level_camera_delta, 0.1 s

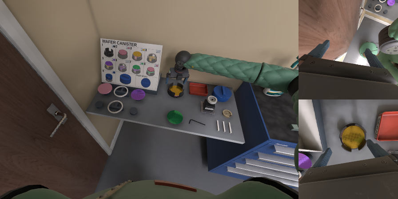R 179 635 646, -3 99 15, 100 2 3, 110. L -453 50 -159, -20 86 46, 98 22 3, 110. Base. Head -2 52. Camera 1593, 0 79 62, 100 0 0

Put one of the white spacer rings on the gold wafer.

R465488481517498504500 L500500500 B500500500
